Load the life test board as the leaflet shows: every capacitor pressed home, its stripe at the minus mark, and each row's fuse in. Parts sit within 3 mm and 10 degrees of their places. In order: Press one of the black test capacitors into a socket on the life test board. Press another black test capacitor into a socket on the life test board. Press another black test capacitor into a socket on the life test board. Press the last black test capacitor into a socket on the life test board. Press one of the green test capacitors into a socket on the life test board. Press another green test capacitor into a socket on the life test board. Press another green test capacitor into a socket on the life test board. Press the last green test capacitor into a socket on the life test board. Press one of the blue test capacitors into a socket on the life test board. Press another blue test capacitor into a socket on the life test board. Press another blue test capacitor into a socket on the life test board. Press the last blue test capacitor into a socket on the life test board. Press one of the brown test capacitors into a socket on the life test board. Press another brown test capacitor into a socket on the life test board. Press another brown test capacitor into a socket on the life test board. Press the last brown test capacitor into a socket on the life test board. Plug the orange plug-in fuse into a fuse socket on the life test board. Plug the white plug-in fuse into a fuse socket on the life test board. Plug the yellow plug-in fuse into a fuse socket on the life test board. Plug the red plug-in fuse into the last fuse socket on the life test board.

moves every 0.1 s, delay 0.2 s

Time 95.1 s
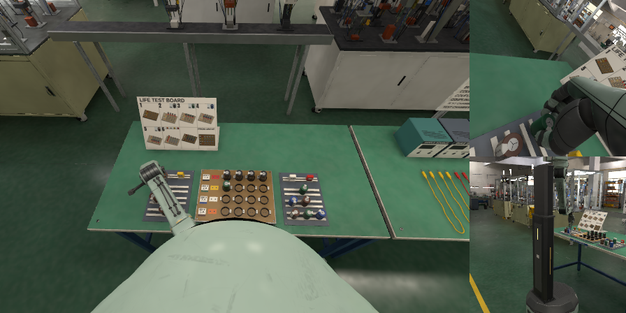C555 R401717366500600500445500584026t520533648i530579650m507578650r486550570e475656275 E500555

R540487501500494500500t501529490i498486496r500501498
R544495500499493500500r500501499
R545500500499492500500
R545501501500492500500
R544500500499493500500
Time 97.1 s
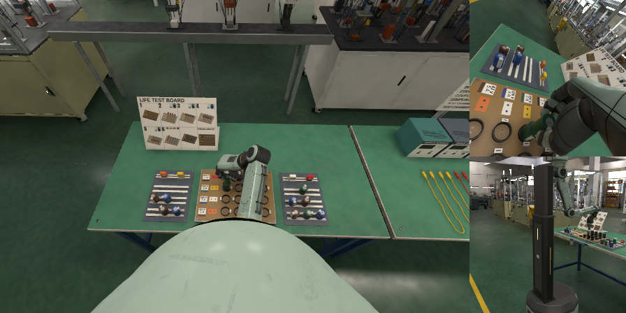C555 R495709366501600500410501543026t520534648i531578650m508578650r486551567e507658275 E500555

R541504499499494499500
R534509500499494499500
R523515500500496499500
R513520500500498499500t501528491m499484494
R506520501
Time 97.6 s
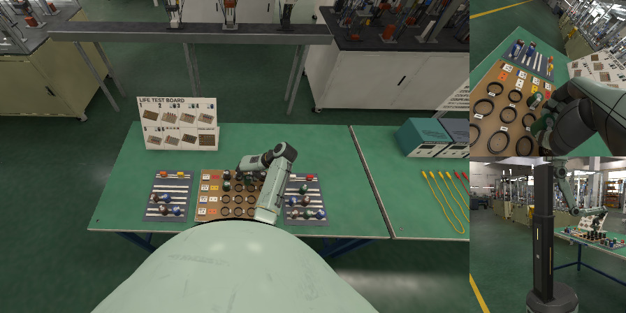C555 R516712365500600500405500531026t520534648i531578650m508578650r486551567e515655282 E500555

R501517500
R500512500
R500508500
hold
hold
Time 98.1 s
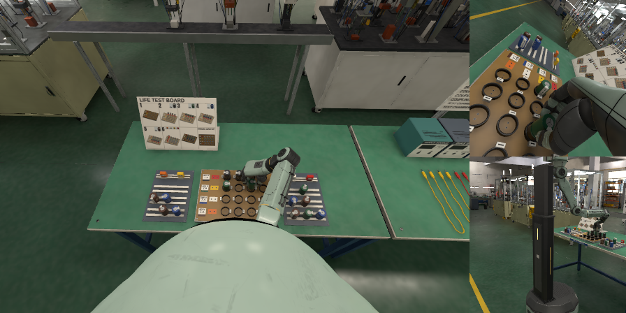C555 R519721365501600500405501530025t519534648i530578650m507578650r486551567e516654283 E500555

hold
hold
R499501499
R498502499500501500500
R498503500
R499504500
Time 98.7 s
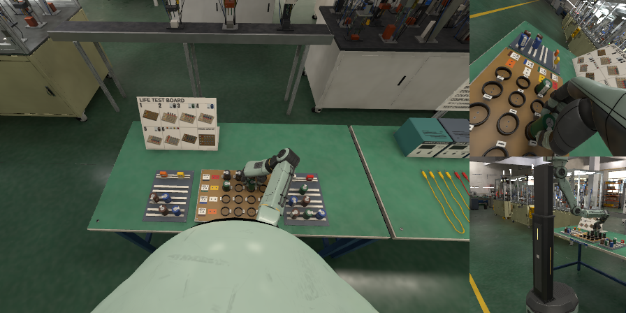C555 R518722365501600500405501530025t519534648i530578650m507578650r486551567e516654283 E500555

R500505500
R500505500
R500505500
R500506500
R500506500
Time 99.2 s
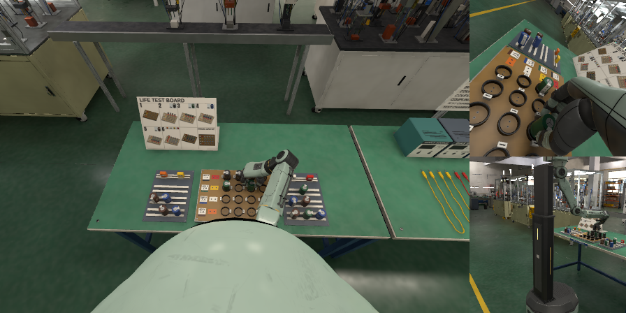C555 R518725365501600500405501531025t519534648i530578650m507578650r486551567e516654283 E500555

R500507499
R500509499
R500510500
R500511500
R500500501
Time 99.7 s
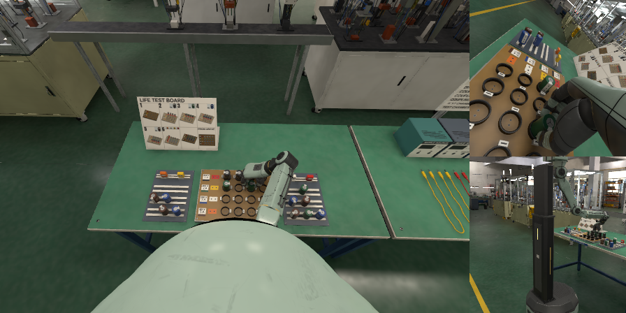C555 R518726366501600500405501531025t518534648i531578649m507578649r486551567e516654284 E500555

R500500501t504529490m500486495
R500501501
hold
hold
hold
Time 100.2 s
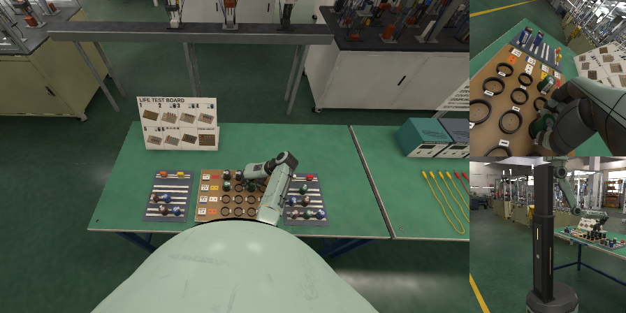C555 R518726365501600500405501531025t519533648i531578650m507578650r486551567e516654283 E500555

Rt503522493i499491497m500489496
R499501500t501508498i500497499m500496499
Rt500499500i500501500m500501500
hold
Ri499501500m500501500
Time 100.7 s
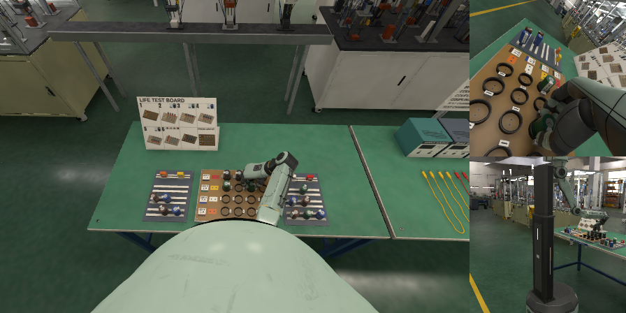C555 R518726365501600500405501531029t518531649i531579650m507579650r486551567e516654283 E500555

Rt500500499i500501500m500501500
Rt500498500i500503500m500503500
Rt501494500i500508500m500507500r500499503
Rt501493500m501507500r500499506
Rt501496500i500504500r500499506
Rr500499507
Rr500499506
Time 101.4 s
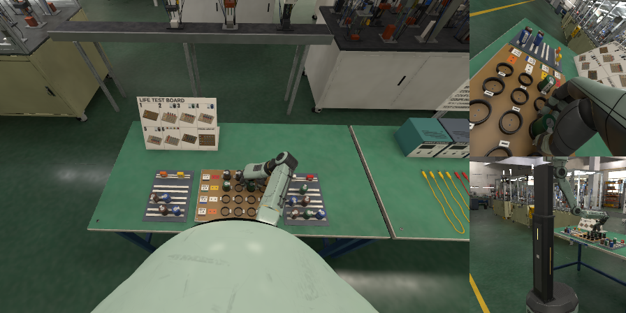C555 R518727365501600500405501531043t519525648i531587650m507587650r486550572e516654283 E500555

Rt500501500r500498505
hold
hold
R500496500t500499500i500501500m500501500
R500491500
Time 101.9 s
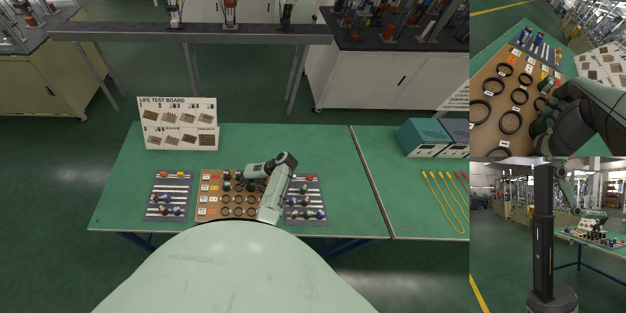C555 R518727365501600500405501531043t519525648i531587650m508587650r486548579e516654283 E500555

R500485500
R501480499
R509478495500502500500
R519479489499505500500
R530487484499507500500
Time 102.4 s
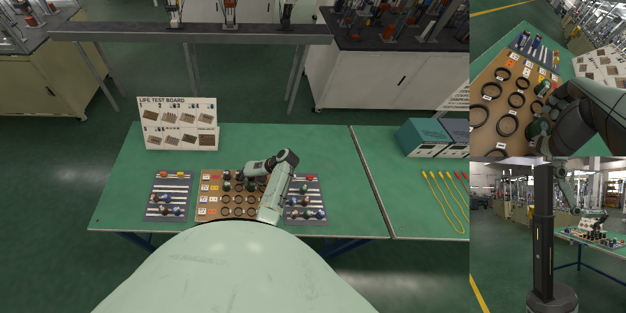C555 R519719365501600500405501531045t519524648i531588650m508588650r486548579e516655281 E500555

R538496481500508500500
R541500479500509500500
R541500479499509500500
R541499478499509500500
R541499478500509500500
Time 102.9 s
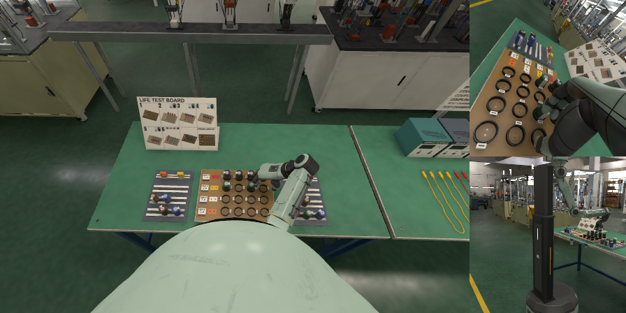C555 R537714355501600500411500545045t519524648i531588650m508588650r486548579e521656274 E500555

R541500478500509499500
R540501478499509499500
R539501479499509499500
R537501479499508499500
R534500481500507499500
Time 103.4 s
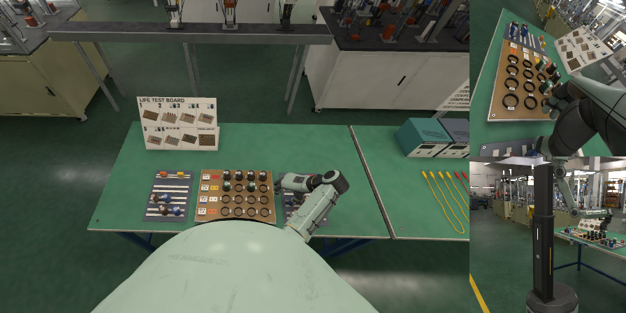C555 R560714343500600500420500560045t519524648i531588650m508588650r486548579e527656269 E500555

R531501484500507500500
R527504487499506500500
R522507489499505499500
R516509492500503499500
R511510494500502499500
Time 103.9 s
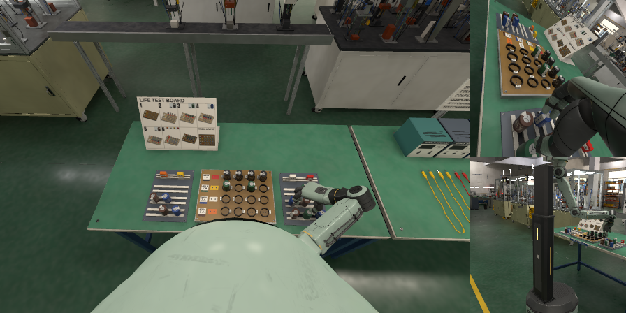C555 R578715334500600500429500570045t519524648i531588650m508588650r486548579e534654267 E500555

R507508496
R505505497500501500500
R502503499500501500500
hold
hold
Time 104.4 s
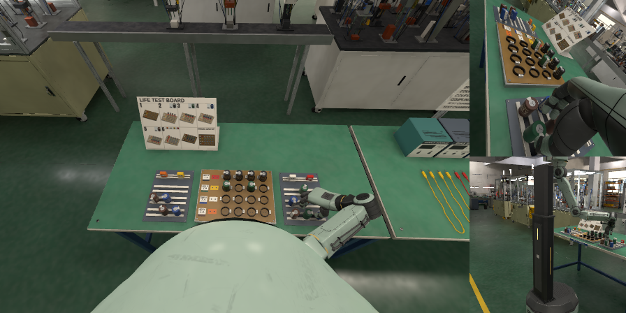C555 R583720331500600500431500573045t519524648i531588650m508588650r486548579e536654267 E500555

hold
R500503500
R499506500
R499508500
R499510499
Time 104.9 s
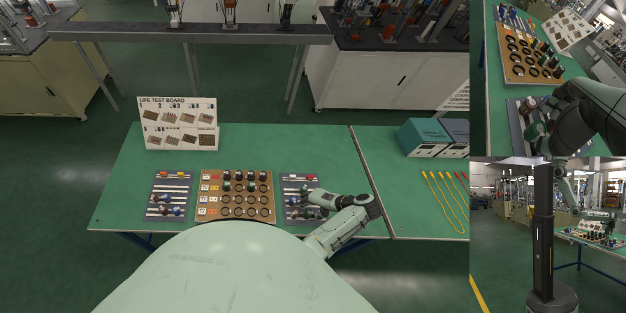C555 R583721332500600500431501573045t519524648i531588650m508588650r486548579e536654267 E500555

R500511499
R500511499
R500509500
R500507500
R500505500
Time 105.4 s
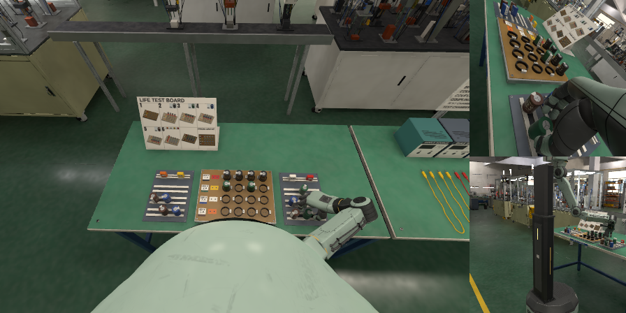C555 R582727331500600499431501573045t519524648i531588650m508588650r486548579e537653267 E500555

R500503500
R500501500
hold
Rt500501500i500499500m500498500
Rt500505500i500496500m500495500
hold
Ri500496500m500495500
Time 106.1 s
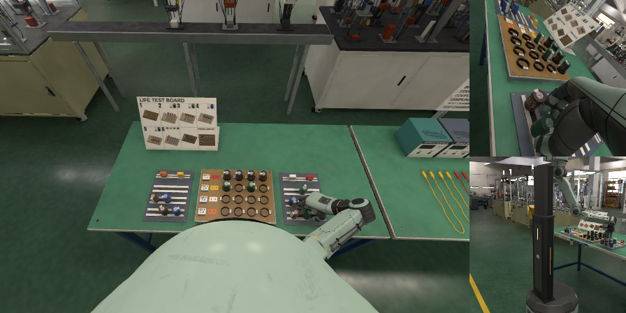C555 R582729331500600500431501573044t519525648i531587650m508587650r486548579e537653267 E500555

Rt500503500i500496500m500495500
Rt500503500i500496500m500495500
Rt500503500i500496500m500495500
Rt500499500i500496500m501500500
Ri500496500
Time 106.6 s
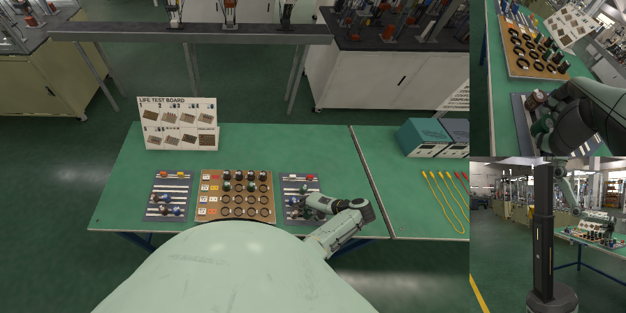C555 R582729331500600500431501573031t520530649i531581650m508580650r486548579e537653267 E500555

Ri500496500
Rt501507499i500499500m500496499
Rt501517496i499495498m499491497r500501497
Rt501516497i499496499m499492498r500500496
Rt501518496i499493498m499491497
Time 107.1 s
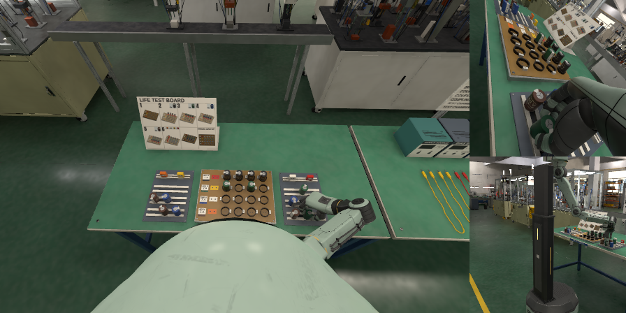C555 R582728331500600500431501573029t520530648i531577650m509579650r486548579e537653267 E500555

R500496500t502520495i499491497m500490496r500500497
R500490501r500500497
R500482500t501521494i498489497m500488496r500500497
R499475500i498490497r500501497
R496469501t501524493i498489497m499487495r500501497
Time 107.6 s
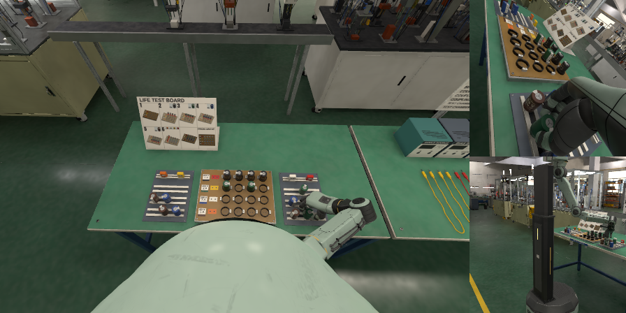C555 R582724331501600500431501573027t520532648i531577649m508578650r486548573e536654266 E500555

R491466504t502527492i498487496m499485494r500501497
R479474509t502530490i498486495m499484493r500501497
R467484515i498486496m499484494
R460493518499499500500r500502498
R457498519
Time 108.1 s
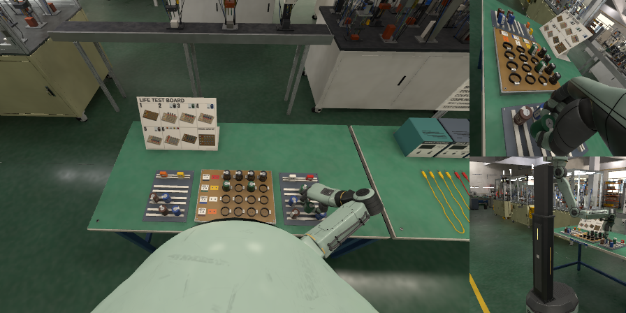C555 R576710334501600500431501573026t520532648i531577649m508578650r486550569e529656265 E500555

R457500518500499501500
R458500518
R456500519
R454501519501499501500
R456500519
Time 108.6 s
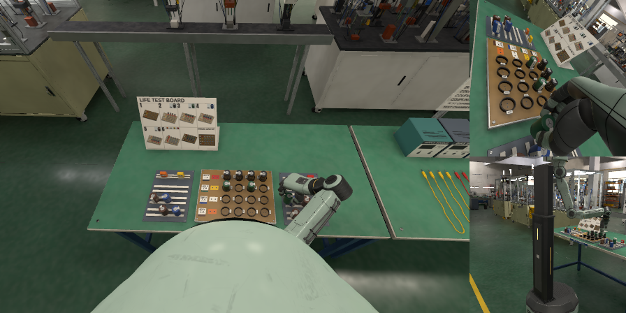C555 R552709344501600498430502572026t520533648i531577650m508578650r486552567e518660264 E500555

R458500520
R458500520
R458500518501499500500
R458500517
R459500517501499501500
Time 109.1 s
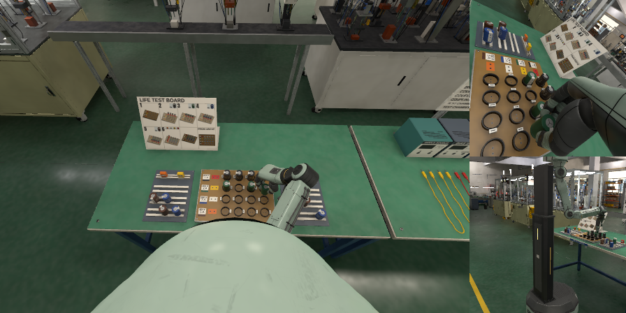C555 R525709356501600499429502571026t520533648i531577650m508578650r486552567e510661263 E500555

R461501517
R465504516
R474512512
R485520507
R494521503
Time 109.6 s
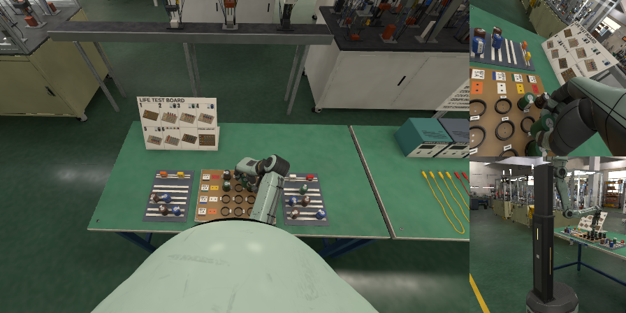C555 R506711364501600499429502570026t520533648i531577650m508578650r486552567e506661265 E500555

R499519501
R500514500
R500509500
R500505500t501526492i498487496m500486494
Rt500520495i498490497m500488496
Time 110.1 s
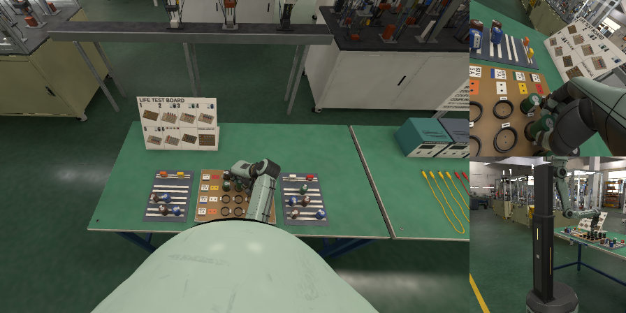C555 R503721365500600499429501570026t520533648i531577650m508578650r486552567e505661265 E500555

Rt500523493i498488496m500487494
Rt501526492i498487496m500486494
R500500500500499500500t502530490i498486495m500484493
R498501502
R497502503
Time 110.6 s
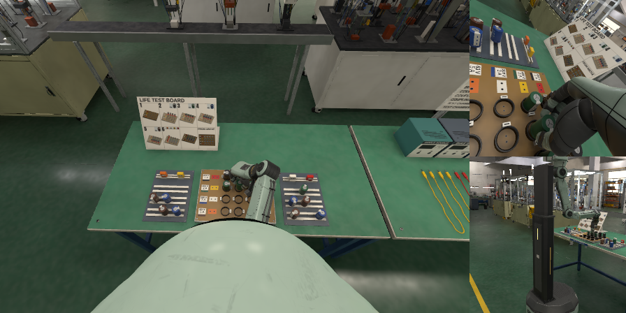C555 R504722365500600500429501570026t519532648i531576650m508578650r486552567e505661265 E500555

R498503502
R499505500
R499505500500499500500
R499505500
R499505501
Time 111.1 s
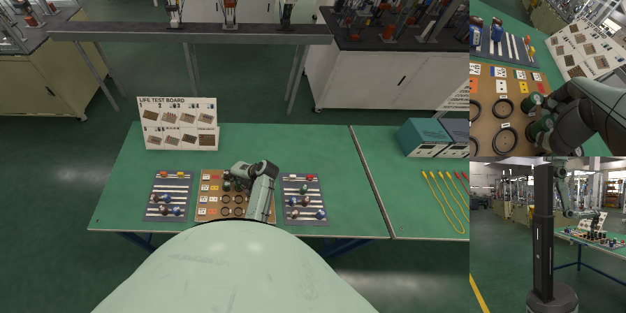C555 R503724366500600499428501569026t519532648i531576649m509578650r486552567e506661266 E500555

R499506501
R500506501
R500509500
R499511500
R499511500
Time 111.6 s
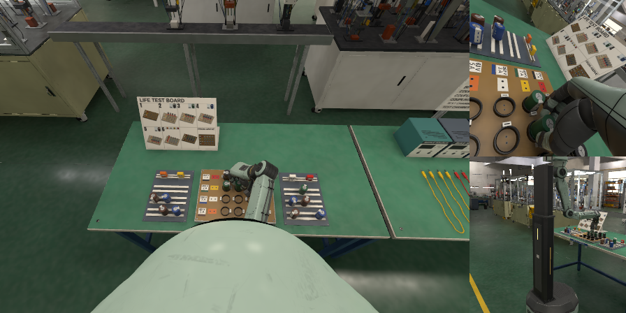C555 R503726367501600500428501569026t519532648i531576649m509577650r486552567e506661268 E500555

R500498501t504530490i498487496
hold
hold
hold
hold
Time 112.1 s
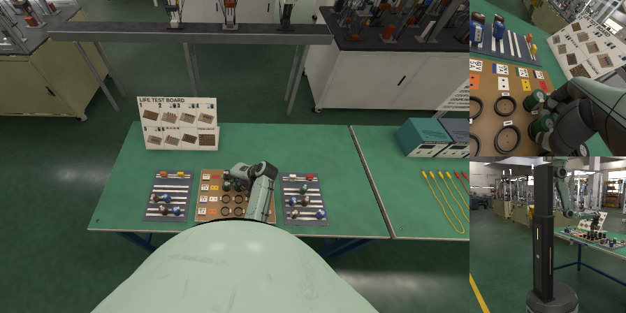C555 R503726366501600499427501569026t520532648i531576649m509577650r486552567e506661267 E500555

hold
R499499501t501516496i499493498m499492497
Rt500501500i500500501m500499500
Rt500499500i500501500m500501500
hold
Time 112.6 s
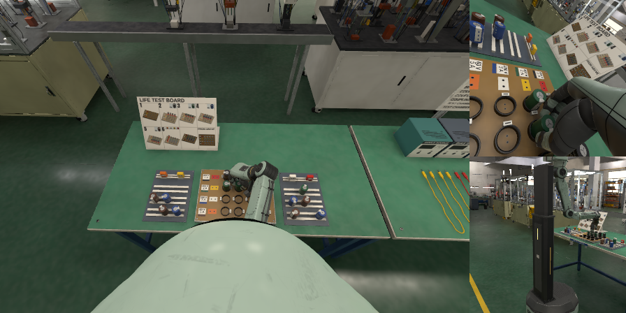C555 R502726366501600499427501569029t520530649i531577650m509578650r486552567e506661267 E500555

Rt500500499i500501499m500501499
Ri500502500m500501500
Rt500497499i500505500m500505500r500500501
Rt500495500i500508500m500508500r500498505
Ri500507500r500497508
Rt500499501r500497508
Rr500499506
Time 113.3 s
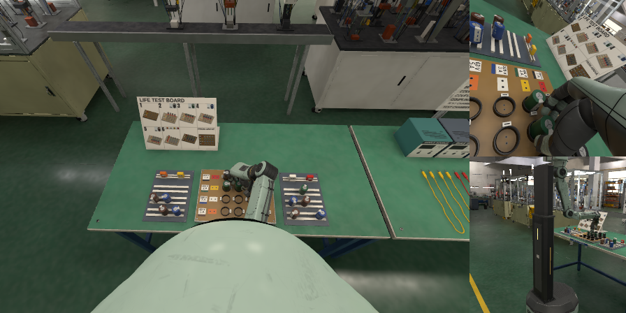C555 R502726367500600500428501569042t520524648i531585649m509586650r486549572e506661267 E500555

Rr500500504
Rt500501500i499501500r500500503
Rm499500500
hold
R500498500t500499499i500501500m500502500
R500494500t500499500
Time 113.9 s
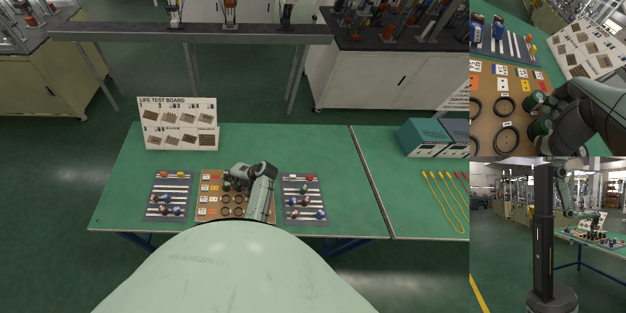C555 R502726366500600500428501569043t520525649i530587649m508587650r486548580e506661267 E500555

R500488500m500501500
R500481500
R505479499500503500500
R513480499500508500500
R520485499499513500500
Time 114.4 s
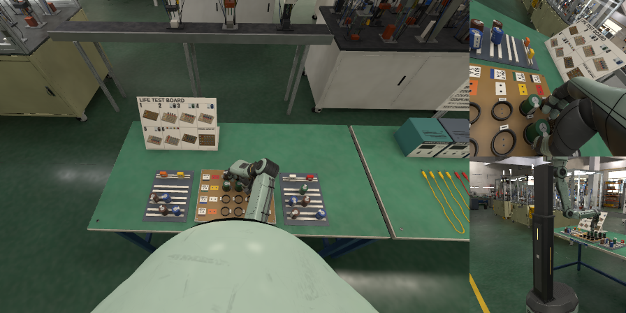C555 R503718366501600500429501570045t519524649i531588649m508588650r486548580e506661266 E500555

R524492500499515500500
R526498499500516500500
R526500498500517500500
R526501498500518499500
R526500499500517499500
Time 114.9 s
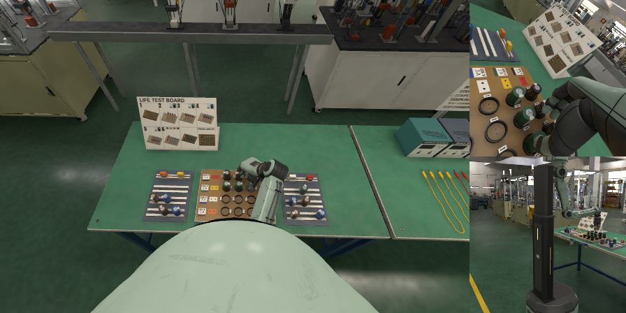C555 R516714366500600499452501588045t519524649i531588649m508588650r486548580e506662261 E500555

R527500499500517500500
R527500499500517500500
R526500498500517499500
R527500497500517499500
R526500498500517499500
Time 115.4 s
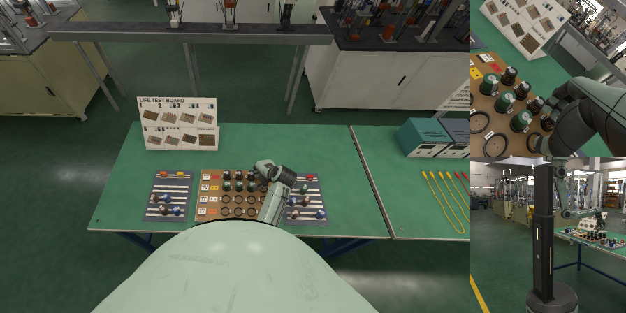C555 R533714365499600499487501599045t519524649i531588649m508588650r486548580e506662258 E500555

R526500499500517499500
R526500499500517499500
R526500498500517499500
R526500498500517499500
R526500498500517499500
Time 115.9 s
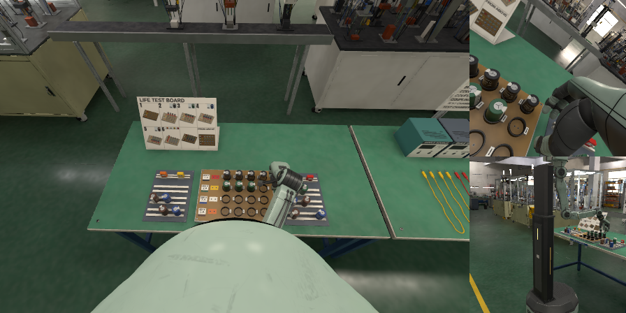C555 R546714364499600499517501599045t519524649i531588649m508588650r486548580e507662257 E500555

R527500498500517499500
R526500499500516499500
R526500499500516500500
R527500499500517500500
R527499499500517499500
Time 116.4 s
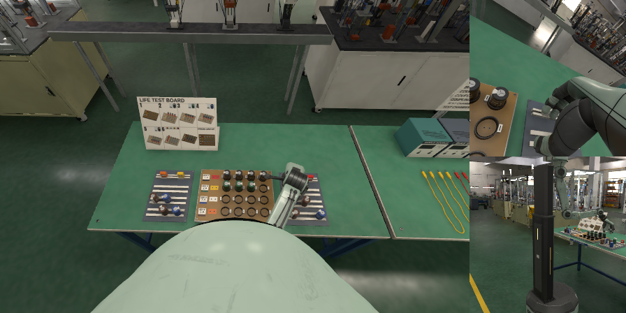C555 R563714363498600499550501586045t519524649i531588649m508588650r486548580e509662260 E500555

R525499499500517499500
R523499499500516499500
R522499499500514499500
R520502499499512499500
R517507499499511500500
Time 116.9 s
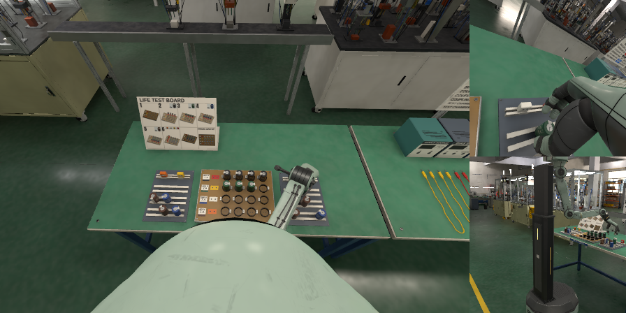C555 R576714363499600500572501569045t519524649i531588649m508588650r486548580e512660265 E500555

R514510500500509500500
R511511499500507499500
R508509499500505499500
R505506500500504499500
R503503500
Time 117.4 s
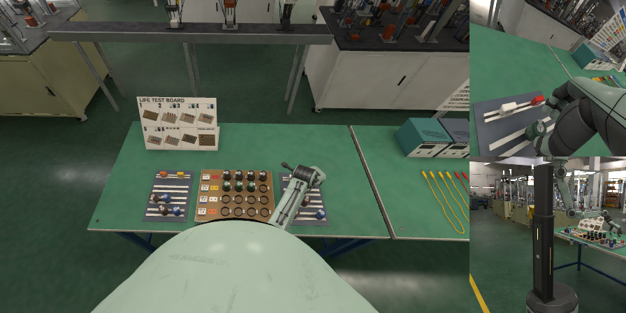C555 R583719362499600499582501557045t520524649i531588649m508588650r486548580e515659268 E500555

hold
R500500500500500500500
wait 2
R499503499
R499507499
R499510499
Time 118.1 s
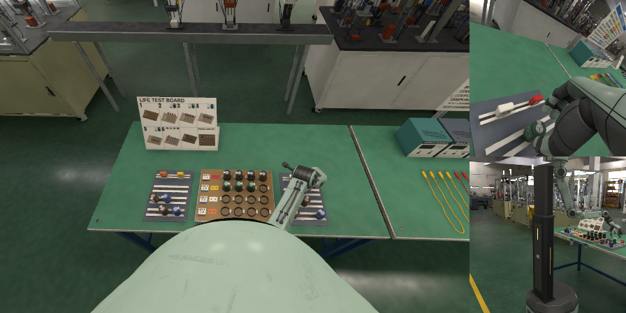C555 R584720362499600500583501555045t519524649i531588649m508588650r486548580e515659269 E500555

R500511500
R500511500
R499510500
R499509499
R500507499
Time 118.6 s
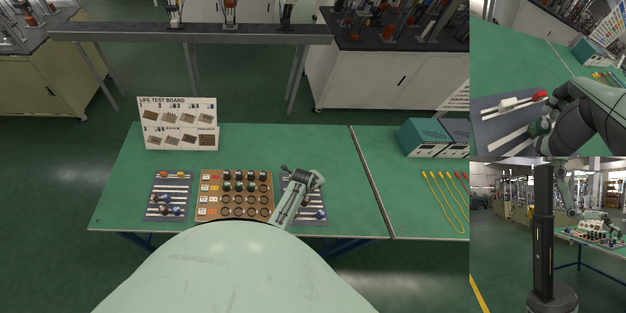C555 R583726362499600499583501555045t519524649i531588649m508588650r486548580e515659269 E500555

R501505499
R501503500
hold
hold
R500500500t500502500m500499500
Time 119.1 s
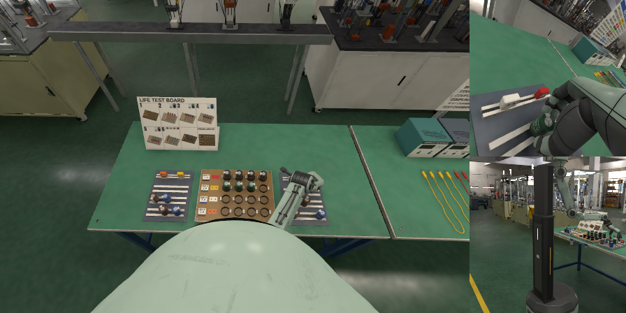C555 R584728362499600499583501555045t520524649i531588649m508588650r486548580e516659269 E500555

Rt500506500i500497500m500495500
hold
Rt500505500i500497500m500495500
Rt500504500i500497500m500495500
Rt500504500i500497500m500495500
Rt500504500i500497501m500495500
Rt499500500i500497501m501500500
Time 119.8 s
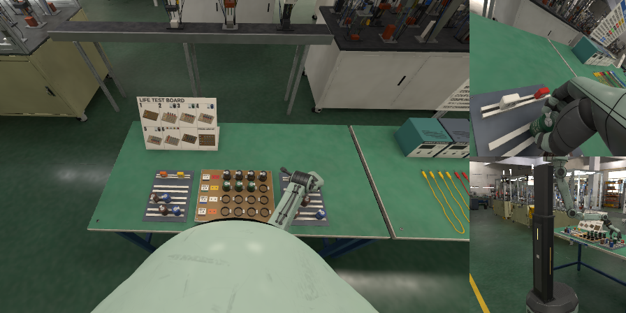C555 R584728362499600499583501555032t520531649i530583649m508581650r486548580e516659269 E500555

Rt500499500i500496500m500501500
Rt500506499i500497499m500497499
Rt502518495i499493498m499491497r500501497
Rt502520495i499493498r500500496
Rt502521494i499491498m500491497
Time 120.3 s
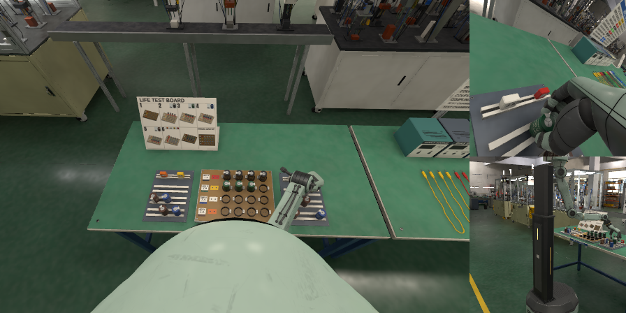C555 R584728362499600499583501555029t519532649i531580650m508579650r486548580e516659269 E500555

Rt502521494i499490497m500490496r500500497
R500496500r500500497
R500491500r500500497
R500484501r500501497
R499478501r500501497
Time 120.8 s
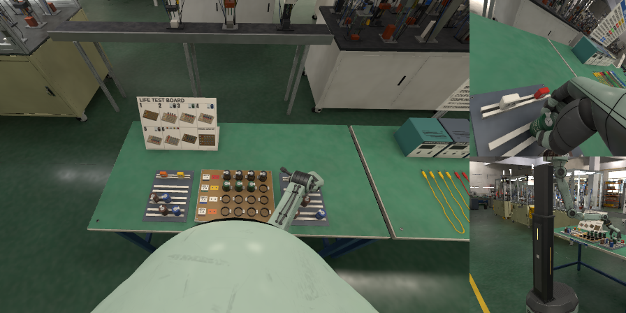C555 R584727362499600500583501555026t520534649i531580650m508578649r486549574e515659269 E500555

R497470501500502500500t502524492i498489497m499488496r500501497
R494467500500504501500t503527491i498487496m499487495r500501497
R486470501500509500500t503530490i498486496m499486495
R477477503499514500500r500501498
R473488504499516501500t503529490m500486494r500502499
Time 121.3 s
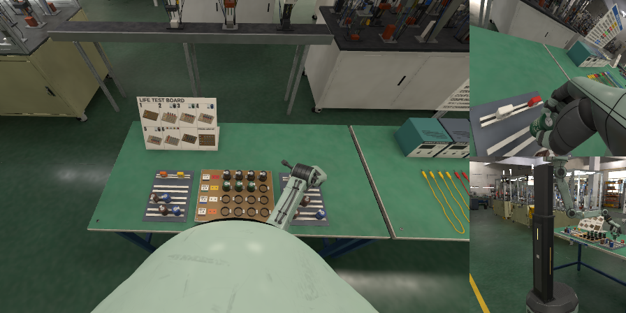C555 R582713362499600500586501551026t520534648i531580650m508578650r486550569e513659268 E500555

R473497504500517501500
R473500502500517500500
R473500501499517500500
R474499501499517500500
R474499502499517500500
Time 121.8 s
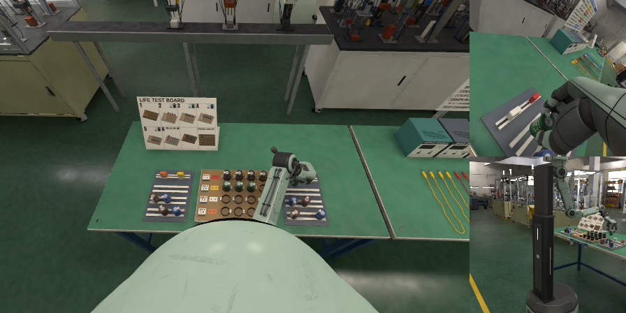C555 R567708363499600500598501522026t520534648i531580650m508578650r486552568e509659271 E500555

R474500502499517500500
R473500502500517501500
R473500502500517501500
R473500502499517500500
R473499502499517500500
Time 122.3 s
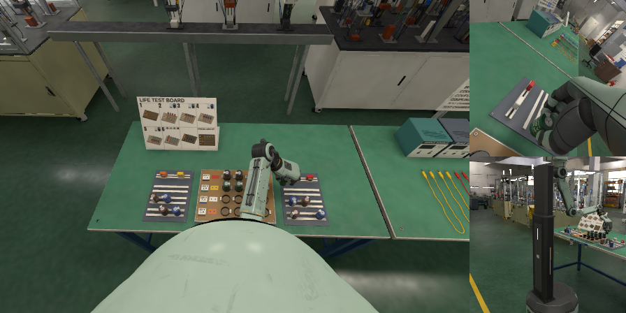C555 R552708364499600501599501489026t520534648i531580650m508578650r486552568e505657278 E500555

R474500502499517501500
R476504502500516501500
R478510502500514501500
R484516501499510501500
R490520501499506501500
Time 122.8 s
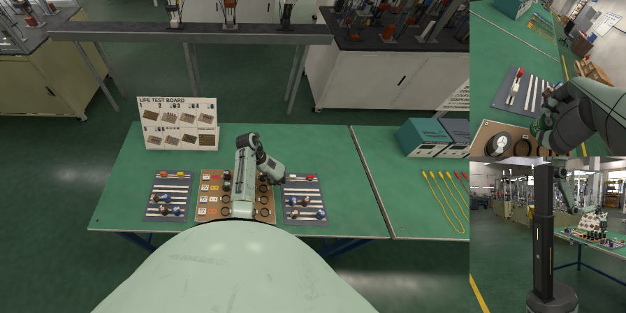C555 R538709364500600501591500458026t520534648i531580650m508578649r486552568e502653288 E500555

R496521501
R499517501
R500512500
R500507499
R500503499t503526491i498487496m499487495
